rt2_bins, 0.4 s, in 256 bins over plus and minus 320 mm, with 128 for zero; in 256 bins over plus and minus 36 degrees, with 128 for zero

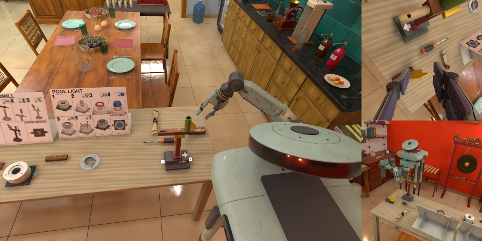R 598 87 291, 12 43 -90, 40 81 44, 42. Base. Camera -105 362 1020, 67 -15 -73, -15 -99 7

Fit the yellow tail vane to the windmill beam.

0 146 126 109 128 175 51 166 128 128 128
